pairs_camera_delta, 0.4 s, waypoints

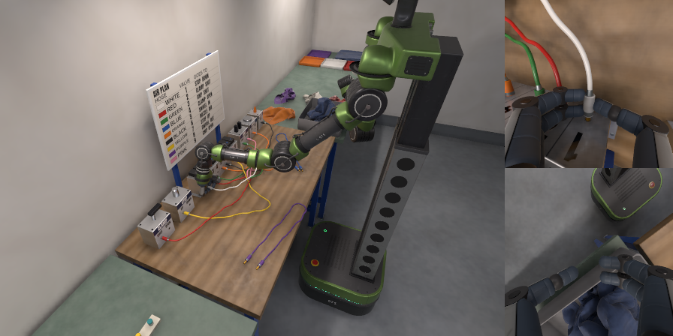R 626 -323 1778, 11 86 49, -86 33 -39, 27, tips 0 -22 129, 12 21 131, -12 21 130. L -205 102 1387, 13 53 83, -42 79 -44, 8, tips 0 13 128, 12 -13 130, -12 -12 129. Base. Camera 969, -3 -78 -62

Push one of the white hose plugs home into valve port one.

R: position x=+0 y=+0 z=+0 grip=+1 thumb thumb_x=+0 thumb_y=+0 thumb_z=+0 index index_x=+0 index_y=+0 index_z=+0 middle middle_x=+0 middle_y=+0 middle_z=+0 | L: position x=-6 y=-2 z=+2 rotation rx=+0.0 ry=+0.1 rz=+0.1 grip=-8 thumb thumb_x=+0 thumb_y=-12 thumb_z=-7 index index_x=+0 index_y=+11 index_z=-6 middle middle_x=+0 middle_y=+9 middle_z=-4 | base forward=-1 left=+0 turn_left=+0.0
